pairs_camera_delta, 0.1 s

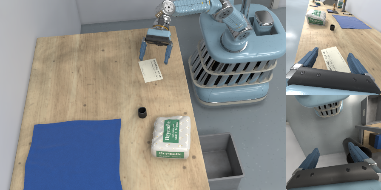R 120 -614 1939, 5 65 76, 8 75 -65, 94. L 44 -148 1470, -22 95 -23, -96 -17 23, 94. Camera 1971, -5 -65 -76

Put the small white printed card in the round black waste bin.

R: position x=+0 y=+0 z=+0 | L: position x=-18 y=-8 z=+19 rotation rx=-2.8 ry=-6.9 rz=-7.1
